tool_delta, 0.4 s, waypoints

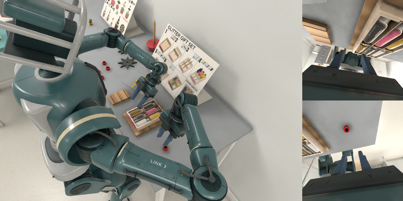R 49 735 393, -37 90 -22, 51 0 -86, 35. L -76 789 635, -56 74 -36, 55 2 -83, 52. Base. Camera 868, 0 78 63, 100 0 0

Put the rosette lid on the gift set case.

R500500500 L552392455492551481500 B500500500
